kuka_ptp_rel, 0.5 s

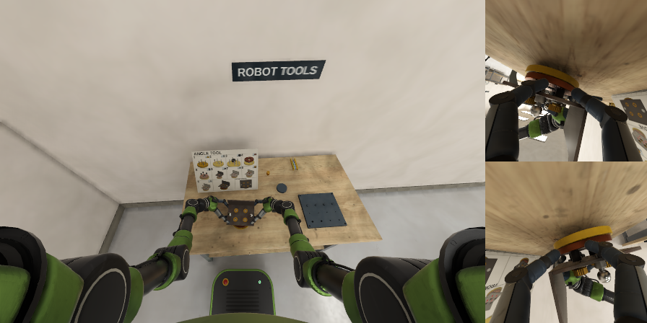R joints 3 6 54 75 -42 150, 493 -57 54, -7 81 -58, -99 1 13, 62, tips 0 -18 146, 12 36 146, -12 88 140. L joints 8 9 51 72 -48 149, 493 87 54, -11 -81 -58, 99 -3 -15, 59, tips 0 17 145, 12 -34 146, -12 -85 142. Torso joints 844. Base. Head 0 52. Camera 111 0 1023, 62 0 -79, 0 -100 0

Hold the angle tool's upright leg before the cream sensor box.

R: PTP_REL {A1 0.00, A2 -0.18, A3 0.30, A4 -0.08, A5 -0.02, A6 0.10}
R: GRIP(65.8)
R: SET_index({index_x 0.0, index_y -10.3, index_z 2.4})
L: PTP_REL {A1 -0.08, A2 -0.27, A3 0.55, A4 -0.46, A5 0.16, A6 0.54}
L: GRIP(59.7)
SET_base({forward -0.3, left 0.0, turn_left 0.00})
